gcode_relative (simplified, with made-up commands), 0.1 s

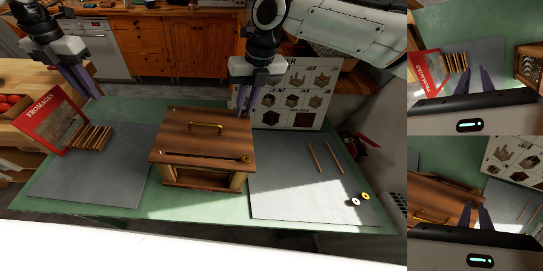R 506 -82 214, 0 0 -100, 19 -98 0, 21. L 506 411 239, 0 0 -100, -1 -100 0, 27. Base. Head 6 53. Camera 144 8 549, 60 6 -80, 10 -99 0

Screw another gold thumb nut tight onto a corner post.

T1 G91 G1 X0.0 Y0.0 Z0.0 A0.2 B-0.1 C-11.5 S14.7
